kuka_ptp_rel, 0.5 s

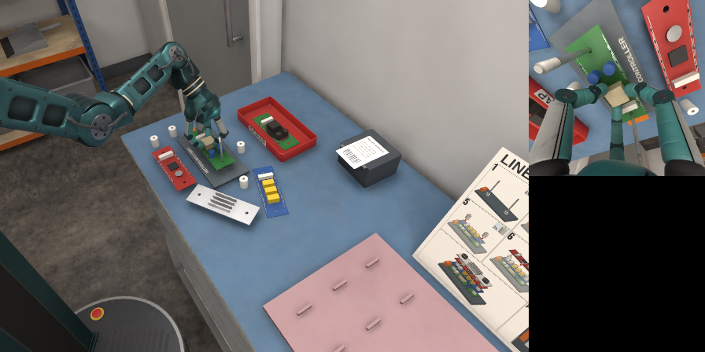R joints -60 35 61 -40 -92 -96, 388 394 61, 1 0 -100, -89 45 -1, 30, tips 0 -24 152, 19 11 152, -22 13 152. Torso joints 782. Base. Camera 544 -406 790, 0 67 -74, 100 -1 -1

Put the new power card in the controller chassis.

PTP_REL {A1 0.03, A2 0.36, A3 -3.17, A4 0.05, A5 2.12, A6 1.77}
GRIP(27.9)
SET_thumb({thumb_x 1.0, thumb_y -10.1, thumb_z 3.9})
SET_index({index_x 6.0, index_y 1.5, index_z 1.8})
SET_middle({middle_x -11.9, middle_y 11.0, middle_z 5.9})
